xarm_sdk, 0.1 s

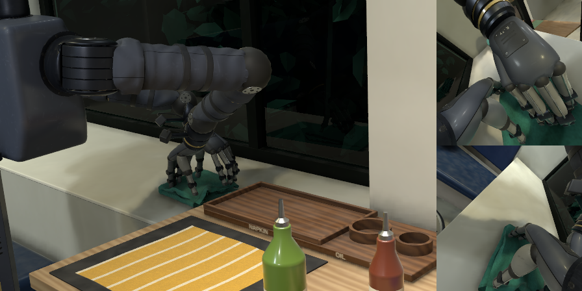R 473 9 37, -1 -2 -100, 17 98 -2, 96, tips 15 -12 123, 21 96 126, 4 106 125, -13 106 122, -28 103 103. L 573 -1 36, 0 -4 -100, 7 100 -4, 96, tips 15 13 122, 21 -104 125, 4 -106 125, -13 -106 122, -28 -104 103. Base. Camera -715 -1346 652, 67 69 -27, 70 -71 -7
right.set_servo_cartesian([473.4, 8.9, 36.9, -178.9, -0.1, 169.9])
right.set_gripper_position(850)
right.move_thumb(15.3, -11.6, 123.2)
right.move_index(20.5, 95.6, 126.5)
right.move_middle(3.9, 106.2, 125.1)
right.move_ring(-12.8, 106.2, 122.0)
right.move_little(-27.8, 103.5, 102.7)
left.set_servo_cartesian([573.3, -1.5, 35.7, -177.9, 0.1, 176.0])
left.set_gripper_position(850)
left.move_thumb(14.9, 12.9, 122.4)
left.move_index(21.2, -103.9, 124.7)
left.move_middle(3.8, -105.6, 125.5)
left.move_ring(-12.9, -106.1, 121.6)
left.move_little(-27.9, -103.6, 102.7)
base.move(0.0, 0.0, 0.0)

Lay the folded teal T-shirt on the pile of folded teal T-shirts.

right.set_servo_cartesian([472.3, 8.6, 50.7, -179.3, 0.0, 166.9])
right.set_gripper_position(678)
right.move_thumb(15.2, -0.4, 124.0)
right.move_index(20.5, 87.6, 125.5)
right.move_middle(3.9, 94.8, 125.1)
right.move_ring(-12.9, 95.3, 121.9)
right.move_little(-27.8, 96.0, 106.4)
left.set_servo_cartesian([574.4, -1.9, 48.5, -177.9, 0.1, 175.9])
left.set_gripper_position(666)
left.move_thumb(14.9, -3.1, 124.4)
left.move_index(21.3, -89.9, 125.1)
left.move_middle(3.8, -94.7, 125.5)
left.move_ring(-12.9, -95.0, 121.6)
left.move_little(-27.9, -95.1, 107.4)
